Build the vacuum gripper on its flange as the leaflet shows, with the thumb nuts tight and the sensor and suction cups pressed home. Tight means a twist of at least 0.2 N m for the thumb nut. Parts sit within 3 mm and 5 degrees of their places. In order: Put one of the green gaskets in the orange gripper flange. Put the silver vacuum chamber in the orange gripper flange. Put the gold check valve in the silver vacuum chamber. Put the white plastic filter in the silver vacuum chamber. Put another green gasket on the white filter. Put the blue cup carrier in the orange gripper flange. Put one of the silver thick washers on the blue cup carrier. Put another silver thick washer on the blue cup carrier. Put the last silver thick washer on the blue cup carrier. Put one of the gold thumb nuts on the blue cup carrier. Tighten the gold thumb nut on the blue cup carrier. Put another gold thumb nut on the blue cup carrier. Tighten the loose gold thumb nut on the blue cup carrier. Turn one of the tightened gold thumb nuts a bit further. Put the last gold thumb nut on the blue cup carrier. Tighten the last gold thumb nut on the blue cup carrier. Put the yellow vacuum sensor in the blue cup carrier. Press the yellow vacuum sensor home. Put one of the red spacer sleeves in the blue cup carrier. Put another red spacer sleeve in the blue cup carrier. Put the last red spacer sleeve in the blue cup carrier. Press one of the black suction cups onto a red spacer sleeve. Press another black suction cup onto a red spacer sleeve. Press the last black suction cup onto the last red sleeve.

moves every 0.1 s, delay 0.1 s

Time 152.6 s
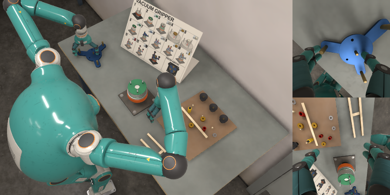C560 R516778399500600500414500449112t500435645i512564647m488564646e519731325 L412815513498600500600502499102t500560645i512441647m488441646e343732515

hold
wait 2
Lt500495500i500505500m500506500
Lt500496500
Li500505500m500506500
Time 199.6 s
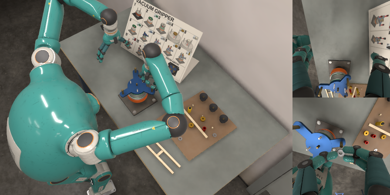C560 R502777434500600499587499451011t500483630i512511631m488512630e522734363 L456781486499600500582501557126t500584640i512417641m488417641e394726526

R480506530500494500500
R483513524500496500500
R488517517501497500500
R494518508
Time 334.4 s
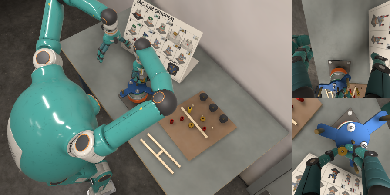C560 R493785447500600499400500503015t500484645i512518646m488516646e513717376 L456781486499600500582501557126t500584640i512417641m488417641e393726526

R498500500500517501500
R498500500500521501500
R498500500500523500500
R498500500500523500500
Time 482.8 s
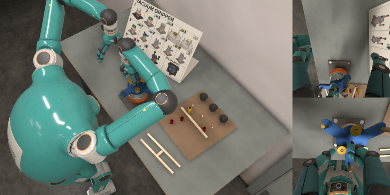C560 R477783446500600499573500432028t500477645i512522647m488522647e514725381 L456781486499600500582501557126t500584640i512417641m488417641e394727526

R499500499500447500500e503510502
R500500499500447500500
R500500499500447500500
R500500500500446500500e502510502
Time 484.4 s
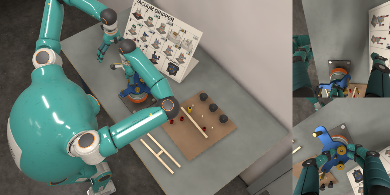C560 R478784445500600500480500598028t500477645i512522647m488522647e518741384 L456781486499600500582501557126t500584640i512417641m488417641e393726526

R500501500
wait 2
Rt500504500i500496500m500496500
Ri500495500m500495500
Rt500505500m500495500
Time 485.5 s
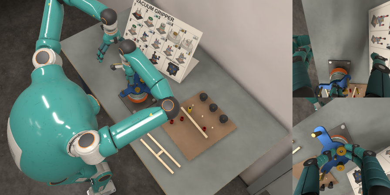C560 R478785445500600500481500598020t500479646i512516647m488516647e518741384 L456781486499600500582501557126t500584640i512417641m488417641e393726526

Rt500515495i500491496m500491496
Rt500513495
Rt500513495i500489496m500489496
hold
R500500500500502500500
R500500500500513500500
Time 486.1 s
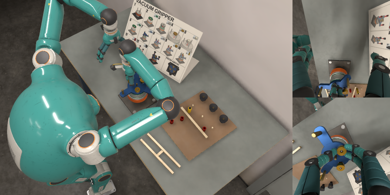C560 R478785445500600500481500598017t500482645i512516646m488515646e518741383 L456781486499600500582501557126t500584640i512417641m488417641e393726526

R500500500500527500500
R499500500500540500500e499491498
R499500500500549500500
R499500500500553500500
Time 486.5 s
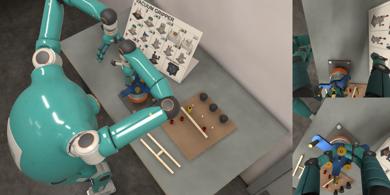C560 R478785445500600500517500599017t500482645i512515646m488515646e518739383 L456781486499600500582501557126t500584640i512417641m488417641e393726526

R499500501500553500500
R499500501500554500500e498489499
R499500501500554500500
R499499501500554500500
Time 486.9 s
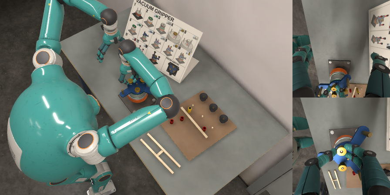C560 R478785445500600500587500549017t500482645i512515646m488515646e517735382 L456781486499600500582501557126t500584640i512417641m488417641e393726526

R499499501500554500500
R499500501500554500500e497488498
R499500501500554500500
R500499501500553500500
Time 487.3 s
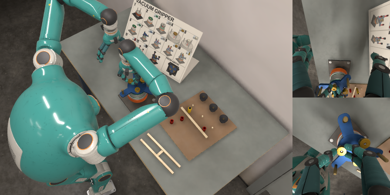C560 R477785445500600499596500471016t500482645i512515646m488515646e516731382 L456781486499600500582501557126t500584640i512417641m488417641e394727526

R500500501500553500500
R500500501500554500500e496487498
R500500502500554500500
R500500501500553500500
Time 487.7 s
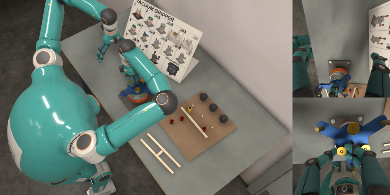C560 R477785446500600499546500411017t500482645i512516646m488515647e515726381 L456781486499600500582501557126t500584640i512417641m488417641e393726526

R501500501500553500500
R501500501500554500500e494485498
R501500501500554500500 Le500502501
R501500501500554500500
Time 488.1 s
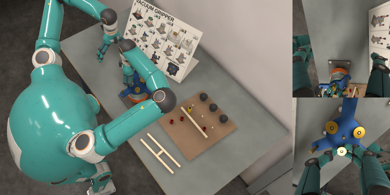C560 R478785446499600500470500405017t500482645i512516647m488515647e513721380 L456781486499600500582501557126t500584640i512417641m488417641e393725526

R501500501500554500500e493487498
R501499500500554499500
R500500500500552499500
R500500500500545500500
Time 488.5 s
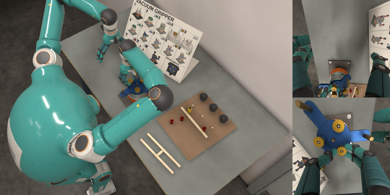C560 R478785446500600500411500455016t500482645i512516646m488515646e510715379 L456781486499600500582501557126t500584640i512417641m488417641e394727526

R500500500500535500500
R500500500500519500500
R500499500500507500500
hold
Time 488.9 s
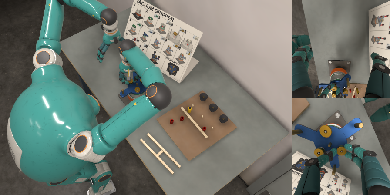C560 R478785446500600500400500496016t500482645i512516646m488515646e507711379 L456781486499600500582501557126t500584640i512417641m488417641e394727526

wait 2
R500500501
Rt500506498i500495498m500495498
Rt500499500i500499500m500500501
Rt500498500i500502500m500502500
Rt500498500i500503500m500503500
Rt500497500i500504500m500504500
Rt500497500m500504500
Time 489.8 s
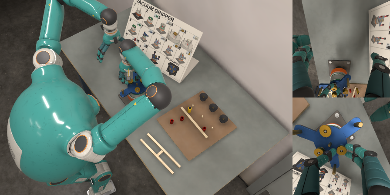C560 R478785446500600500400500496022t500479645i512519647m488518647e507711379 L456781486499600500582501557126t500584640i512417641m488417641e394727526

Rt500499500i500502500
Rt500499500i500502500m500503500
Ri500502500
hold
R500499499
R500497499
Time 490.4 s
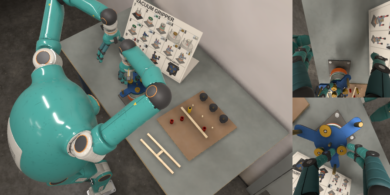C560 R478785446500600500400500496028t500477645i512522647m488522647e507711379 L456781486499600500582501557126t500584640i512417641m488417641e394727526

R500495500
R500495500
R500497500500493500500
R500499501500480500500
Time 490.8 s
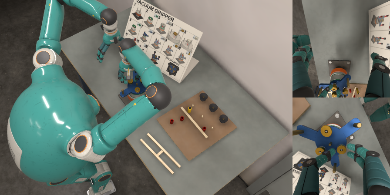C560 R478783446500600500400500495028t500477645i512522647m488522647e507710378 L456781486499600500582501557126t500584640i512417641m488417641e394727526

R500500501500466500500
R500500500500455500500e506509501
R500500500500449500500
R499500501500447500500
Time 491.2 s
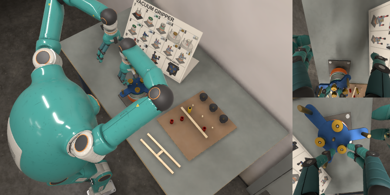C560 R478783446500600500417500444028t500477645i512522647m488522647e509714379 L456781486499600500582501557126t500584640i512417641m488417641e394727526

R500501501500447500500
R500500501500447500500
R499500500500446500500
R499500500500446500500e504510501
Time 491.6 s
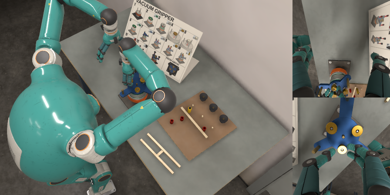C560 R478783446500600500482500402028t500477645i512522647m488522647e512720380 L456781486499600500582501557126t500584640i512417641m488417641e394726526

R499500499500447500500 Le499500500
R499500499500447500500
R499497500501446500500
R500503499500446500500
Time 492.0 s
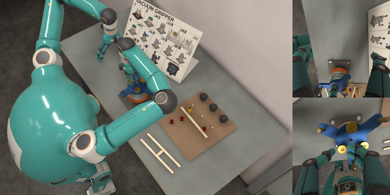C560 R477782446500600500558500419028t500477645i512522647m488522647e514724380 L456781486499600500582501557126t500584640i512417641m488417641e393726526

R500500500500447500500
R500500500500447500500
R500500500500447500500
R500501499500446500500
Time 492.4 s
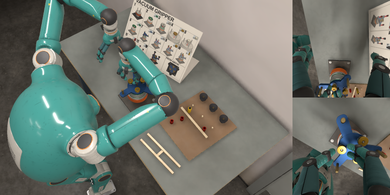C560 R477783445500600500599500485028t500477645i512522647m488522647e516730382 L456781486499600500582501557126t500584640i512417641m488417641e393726526

R500500499500446500500e502508501
R500500499500446500500
R500500499500446500500
R500501500500446500500
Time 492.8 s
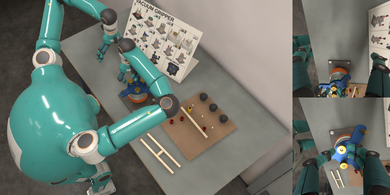C560 R478783445500600500580500560028t500477645i512522647m488522647e517734382 L456781486499600500582501557126t500584640i512417641m488417641e393726526

R501500500500446500500
R501500500500446500500e501507502
R501500500500451500500
R500500500500460500500
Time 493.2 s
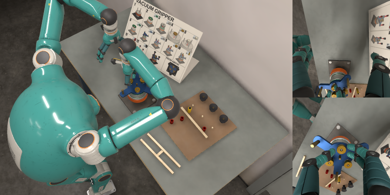C560 R478783445500600500522500598028t500477645i512522647m488522647e518739383 L456781486499600500582501557126t500584640i512417641m488417641e393726526

R500501500500474500500
R500504500500488500500
R500505500
R500505500
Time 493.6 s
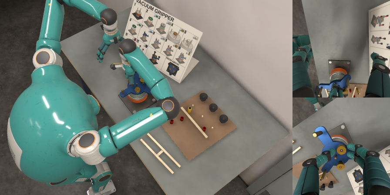C560 R478784445500600500480500598028t500477645i512522647m488522647e518741384 L456781486499600500582501557126t500584640i512417641m488417641e393726526

R500503500
hold
hold
Rt500504500i500495500m500495500
Rt500505500i500494500m500494500
